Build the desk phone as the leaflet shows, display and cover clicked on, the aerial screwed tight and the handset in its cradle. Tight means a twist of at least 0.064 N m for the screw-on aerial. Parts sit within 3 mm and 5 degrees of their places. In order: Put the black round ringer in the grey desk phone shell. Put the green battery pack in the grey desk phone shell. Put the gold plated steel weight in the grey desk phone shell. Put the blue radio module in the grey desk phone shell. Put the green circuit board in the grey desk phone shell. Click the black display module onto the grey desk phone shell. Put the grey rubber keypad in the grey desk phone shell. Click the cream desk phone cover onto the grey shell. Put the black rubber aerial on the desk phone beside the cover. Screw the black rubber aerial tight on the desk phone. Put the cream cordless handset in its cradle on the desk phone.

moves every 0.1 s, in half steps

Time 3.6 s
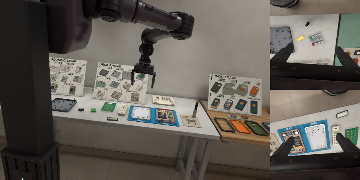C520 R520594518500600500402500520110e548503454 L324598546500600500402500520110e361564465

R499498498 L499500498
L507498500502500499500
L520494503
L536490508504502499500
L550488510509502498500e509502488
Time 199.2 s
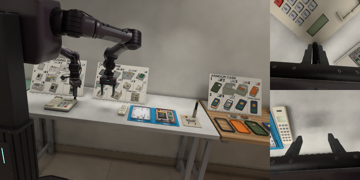C520 R464630561500600500400500508067e499525505 L403644575500600500447500585013e339538560

L497500500500556500500
L497500500500554500500
L497500500500554500500
L499500498500554500500
L498500497500554500500
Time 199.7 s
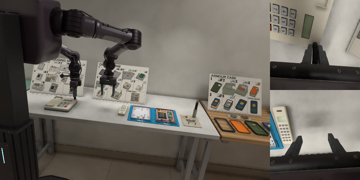C520 R464630561500600500400500508067e499525505 L403644575500600500497500600013e341535561

L496500498500554500500
L497500500500554500500
L497500500500554500500
L496500498500554500500
L498500497500554500500
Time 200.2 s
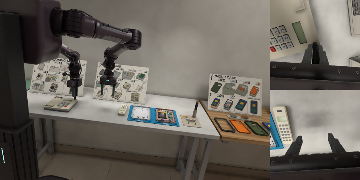C520 R464630561500600500400500508067e499525505 L403644575500600500547500588013e343531561

L498500497500554500500
L498500497500554500500
L496500498500554500500
L496500498500554500500
L496500498501554502500
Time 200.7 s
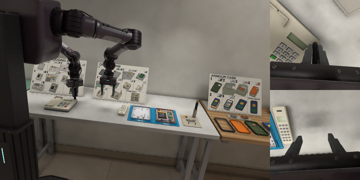C520 R464630561500600500400500508067e499525505 L403644575500600500585500553013e346527562

L499500498501556502500
L499500498500554500500
L497500500500554500500
L497500500500554500500
L496500498500554500500
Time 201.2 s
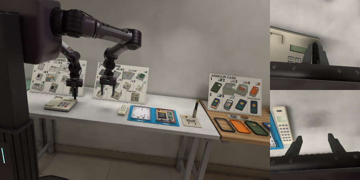C520 R464630561500600500400500508067e499525505 L403644575500600500600500503013e350523561

L498500497500554500500
L499500498500554500500
L499500498500554500500
L499500498500554500500
L499500498500554500500
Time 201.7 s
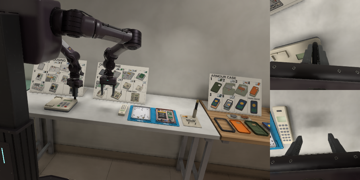C520 R464630561500600500400500508067e499525505 L403644575500600500588501453013e353519560

L499500498500554500500
L498500497500554500500
L496500498500554500500
L499500498500554500500
L499500498500554500500
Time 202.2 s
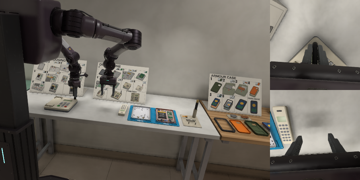C520 R464630561500600500400500508067e499525505 L403644575500600500553501415013e357515559

L499500498500554500500
L498500497500554500500
L498500497500554500500
L498500497500554500500
L498500497500554500500
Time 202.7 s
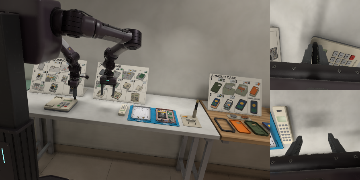C520 R464630561500600500400500508067e499525505 L403644575500600501503501400013e357515558

L499500498500556500500
L499500498500556500500
L498500497500554500500
L498500497500554500500
L497500500500554500500
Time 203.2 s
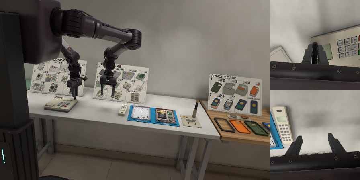C520 R464630561500600500400500508067e499525505 L403644575500600501453501412013e357515558

L497500500500554500500
L497500500500542500500
L497500500500520500500
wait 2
L497500500500498500514
L497500500500498500511
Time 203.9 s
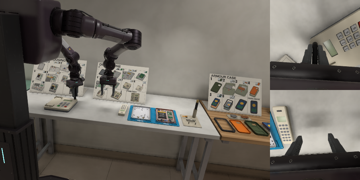C520 R464630561500600500400500508067e499525505 L403644575500600501433500426013e357515559

hold
hold
hold
L498500497
L498498497500492500500e492514503
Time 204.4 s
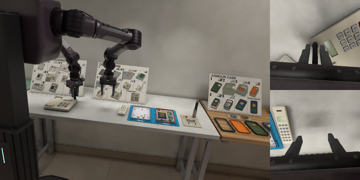C520 R464630561500600500400500508067e499525505 L403644575500600500433500425024e357515559

L500498497500458500500e466540511
L499498498500420500500e444568514
L494500499500402500500e446574508
L493500500500398500500
L496498498500398500500
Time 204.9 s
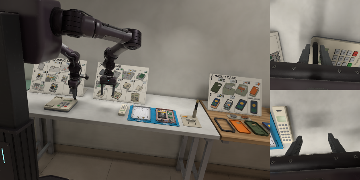C520 R464630561500600500400500508067e499525505 L402644575500600500507500400024e345529561

L500498497502400499500
L500498497502400499500
L496498498500398500500
L496498498500400500500
L497500500500400500500
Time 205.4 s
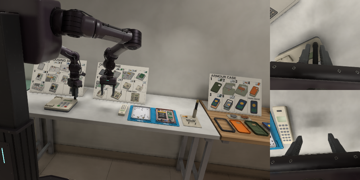C520 R464630561500600500400500508067e499525505 L403644575500600500586500449024e340538560

L499500498502400499500
L499498498502398499500e497520492
L498498497500398500500
L499498498500400500500
L496500498500400500500
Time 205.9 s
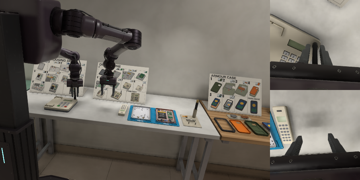C520 R464630561500600500400500508067e499525505 L403644575500600500591500541024e337545558

L496500498500398500500
L498500497500398500500
L499498498502400499500
L499498498502400499500
L499498498500398500500
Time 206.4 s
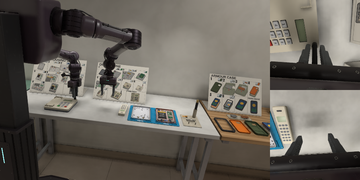C520 R464630561500600500400500508067e499525505 L403644575500600500517500598024e335552554

L498498497500398500500
L498498497500400500500
L498500497500400500500e504516489
L499500498502398499500
L499498498502398499500
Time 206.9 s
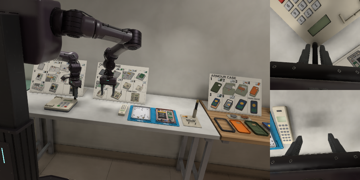C520 R464630561500600500400500508067e499525505 L403644575500600501429499570024e335558550

L497498500500406500500
L496498498500442500500
L498498497
hold
L499498498500500500495
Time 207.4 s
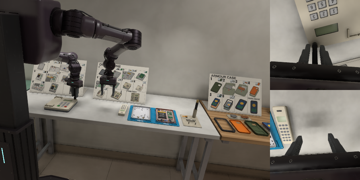C520 R464630561500600500400500508067e499525505 L403644575499600500409499541024e335561548

hold
hold
hold
L497498500500500500495
hold
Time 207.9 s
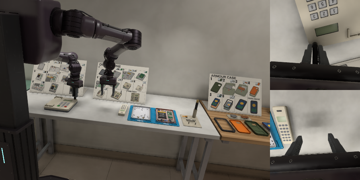C520 R464630561500600500400500508067e499525505 L403644575499600500409499541014e335561548

L496498498502500499495
hold
L498498497500500500496
L498498497500500500505
hold
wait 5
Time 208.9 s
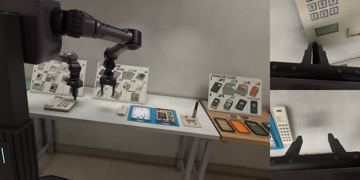C520 R464630561500600500400500508067e499525505 L403644575500600501409499541013e334561548

L499500498500518500500
L499500498500548500500
L499502498500566500500
L496502498500572500500
L496500498500572500500
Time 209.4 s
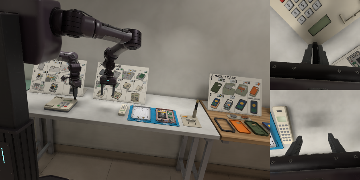C520 R464630561500600500400500508067e499525505 L403644575500600501440499580013e335558550

L496500498498574501500
L496502498498574501500
L497500500500572500500
L497500500500572500500
L497500500500572500500
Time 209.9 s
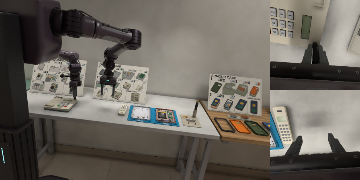C520 R464630561500600500400500508067e499525505 L403644575500600500506500600013e335554553

L497500500500572500500
L497500500500572500500
L497500500500574500500
L497500500500574500500
L497500500502572499500
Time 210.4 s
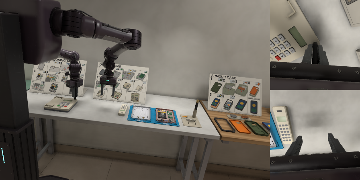C520 R464630561500600500400500508067e499525505 L403644575500600500569500572013e336550555

L497500500502572499500
L497500500501572502500
L497500500501574502500
L499500498500574500500
L499500498500572500500
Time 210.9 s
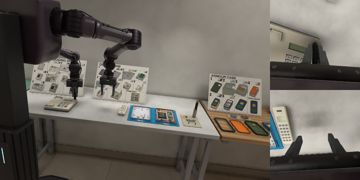C520 R464630561500600500400500508067e499525505 L403644575500600500599500511013e337545558

L499500498500572500500
L499500498500572500500
L499500498500574500500
L499500498500574500500
L499500498500572500500
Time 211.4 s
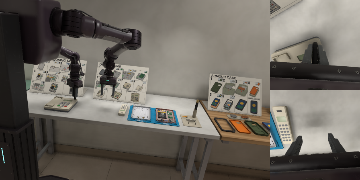C520 R464630561500600500400500508067e499525505 L403644575500600500583500445013e339540560

L499500498500572500500
L499500498500572500500
L499500498500572500500
L499500498500574500500
L499500498500574500500
